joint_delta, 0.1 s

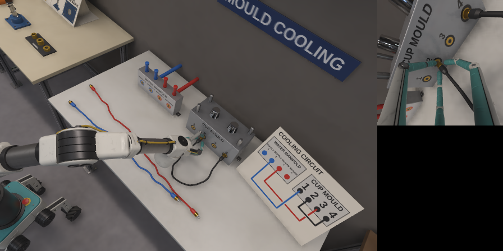R joints -23 132 -22 71 -114 -18 77, 713 -725 53, 84 -19 -51, -49 11 -86, 26, tips 0 -18 199, 18 9 199, -18 9 199. Torso joints 205. Base. Camera 62 -832 1030, 57 16 -81, 49 -85 18

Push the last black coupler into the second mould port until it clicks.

R500500500500500500500502t500497501i500502500m500501500 B500500500
